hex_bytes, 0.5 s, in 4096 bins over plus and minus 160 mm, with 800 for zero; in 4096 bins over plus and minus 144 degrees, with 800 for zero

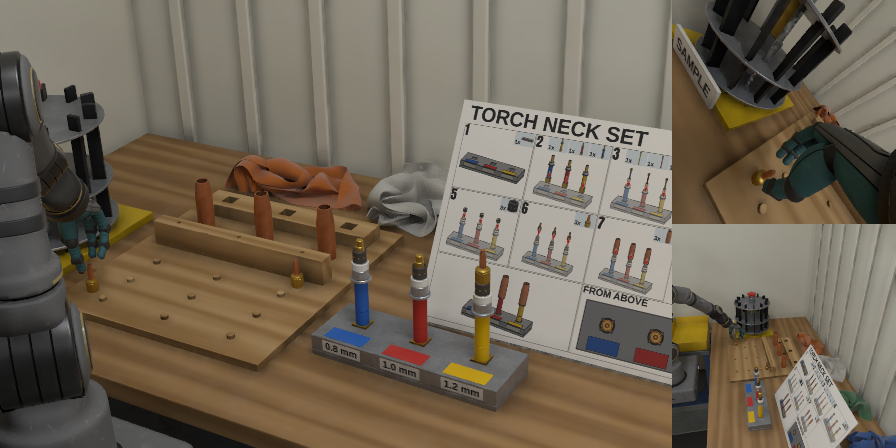R -385 728 1389, 0 100 0, 28 0 96, 30, tips 12 18 105, 18 61 106, 4 61 105. Base. Camera 792, -2 45 89, 100 5 0

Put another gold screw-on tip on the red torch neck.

7FA7F191F800800800A32800800800800800800800800800800800800
